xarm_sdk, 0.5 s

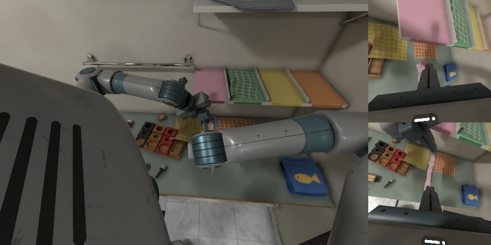R 460 52 324, 56 18 -81, 50 -85 16, 3. L 614 148 321, 60 -29 -74, 41 -69 60, 2. Base. Camera 110 -83 834, 57 43 -71, 58 -82 -3
right.set_servo_cartesian([460.5, 51.9, 323.6, 168.7, -34.5, 36.8])
right.set_gripper_position(18)
left.set_servo_cartesian([614.0, 147.9, 320.9, 141.0, -17.3, 44.0])
left.set_gripper_position(14)
base.move(0.0, 0.0, 0.0)

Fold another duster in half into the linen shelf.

right.set_servo_cartesian([474.3, 34.1, 391.3, 167.3, -34.4, 37.3])
right.set_gripper_position(15)
left.set_servo_cartesian([626.9, 130.6, 387.3, 130.2, -14.3, 47.1])
left.set_gripper_position(13)
